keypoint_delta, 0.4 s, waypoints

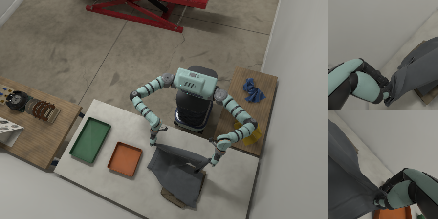R -219 1404 262, -6 99 -16, -37 -17 -91, 0, tips 13 32 105, 18 43 105, 3 41 105. L 189 1306 110, -7 99 -16, 37 17 91, 0, tips 15 -29 105, 18 -42 106, 3 -38 105. Base. Camera 1580, -9 93 36, 99 10 0

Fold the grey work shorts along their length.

R491507475500500502500500502t505536479i498478487m501489494 L491511472501500504501501504t502465481i497523487m502512492 B499500500
